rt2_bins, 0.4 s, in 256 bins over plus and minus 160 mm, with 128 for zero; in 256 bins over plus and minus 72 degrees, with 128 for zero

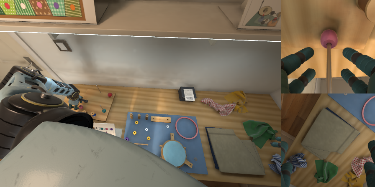R 378 -439 413, 0 0 -100, 50 87 0, 112, tips 19 -66 131, 19 66 131, -19 66 131, -19 -66 131. L 207 664 79, -12 33 -94, -94 -35 0, 40, tips 19 28 131, 19 -28 131, -19 -28 131, -19 28 131. Base. Head 29 57. Camera 113 34 840, 47 26 -84, 48 -88 0

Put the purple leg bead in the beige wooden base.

0 128 128 128 128 128 128 0 128 128 128 128 128 128 128 128 128 128 128 128 136 108 156 128 128 128 163 128 128 128 128 128 128 128 128 128 128 128 128 128 128 128 128 128
